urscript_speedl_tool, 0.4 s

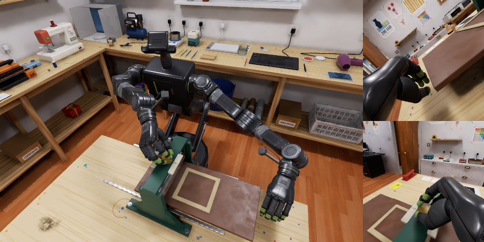R -65 508 408, 57 71 -42, -26 -32 -91, 18, tips 15 27 124, 21 51 125, 4 69 125, -13 62 122, -27 58 109. L 253 668 286, -32 84 -44, 49 54 68, 5, tips 15 -37 124, 21 -57 126, 4 -57 125, -12 -57 122, -28 -59 109. Camera 1589, -3 66 75, 100 4 0

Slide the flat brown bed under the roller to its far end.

speedl(in_tool([0.004, 0.000, 0.005, 0.01, 0.00, -0.01]), a=5) # right
rq_move(248) # right
set_thumb([0.000, 0.000, 0.000]) # right
set_index([0.000, 0.000, 0.000]) # right
set_middle([0.000, 0.000, 0.000]) # right
set_ring([0.000, 0.000, 0.000]) # right
set_little([0.000, 0.000, 0.000]) # right
speedl(in_tool([0.076, -0.012, 0.005, -0.07, 0.08, 0.14]), a=5) # left
rq_move(241) # left
set_thumb([0.000, 0.000, 0.000]) # left
set_index([0.000, 0.000, 0.000]) # left
set_middle([0.000, 0.000, 0.000]) # left
set_ring([0.000, 0.000, 0.000]) # left
set_little([0.000, 0.000, 0.000]) # left
